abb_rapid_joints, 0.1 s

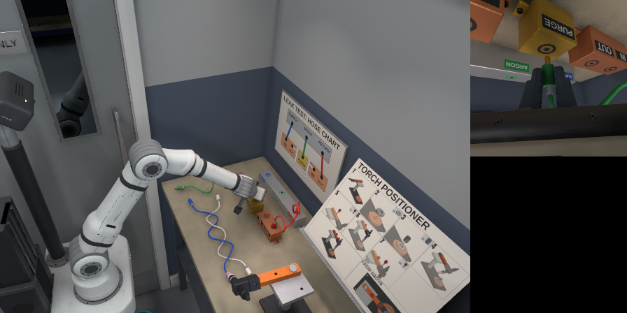R joints -6 29 100 60 30 -88, 696 166 934, 45 49 -75, -73 69 1, 14. Torso joints 407. Camera 260 -825 1975, 25 74 -62, 95 -30 4
MoveAbsJ [-6.1,29.3,100.2,59.6,30.4,-88.0], vmax, fine, tool0;
g_MoveTo 14.3;
Set_torso [407.0];

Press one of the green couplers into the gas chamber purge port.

MoveAbsJ [-6.1,30.2,100.7,61.7,29.8,-90.4], vmax, fine, tool0;
g_MoveTo 0.2;
